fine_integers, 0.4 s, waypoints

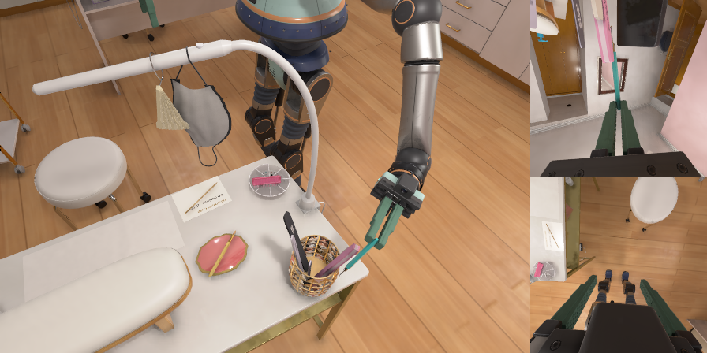R 459 16 366, 0 0 -100, 0 -100 0, 80. L 338 808 311, 88 46 15, -43 88 -19, 7. Camera 613 932 793, -29 -53 -79, -87 49 0
45906,1640,36608,-31415,1,-2,8000,33799,80848,31113,-4753,13430,2379,705

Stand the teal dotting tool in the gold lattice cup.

45917,1660,36593,-31417,-1,0,8000,34156,75574,30090,-1597,13820,1354,0
